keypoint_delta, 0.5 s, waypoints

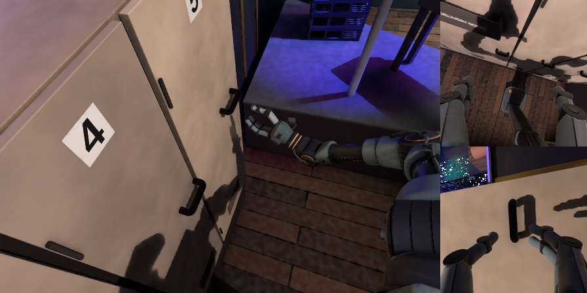R 27 703 604, -78 -22 59, -22 97 8, 50, tips 0 -34 145, 12 33 146, -12 33 146. L -178 353 -362, -35 92 20, 14 -16 98, 126, tips 0 75 145, 12 -74 147, -12 -74 147. Camera 1830, -10 82 56, 99 12 0

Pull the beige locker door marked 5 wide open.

R459486532495517500504481498t500510500i500491500m500492500 L500501500
